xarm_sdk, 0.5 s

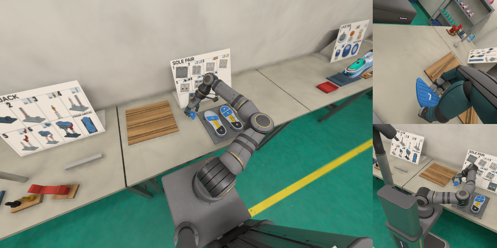R 441 -91 73, 0 1 -100, -11 99 1, 34, tips 13 15 105, 17 61 105, 3 61 105. Base. Head -23 54. Camera 7 130 644, 54 -23 -81, -39 -92 0
arm.set_servo_cartesian([440.6, -90.5, 72.7, 179.3, 0.2, -173.7])
arm.set_gripper_position(356)
arm.move_thumb(12.8, 14.7, 104.6)
arm.move_index(17.4, 60.8, 105.5)
arm.move_middle(3.1, 61.3, 105.2)
base.move(0.0, 0.0, 0.0)
head.move(-22.8, 54.5)

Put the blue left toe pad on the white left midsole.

arm.set_servo_cartesian([437.1, -125.3, 72.4, 178.7, 0.1, -152.2])
arm.set_gripper_position(201)
arm.move_thumb(13.0, 23.6, 103.5)
arm.move_index(18.0, 55.9, 104.8)
arm.move_middle(3.2, 57.8, 104.4)
base.move(0.0, 0.1, 0.0)
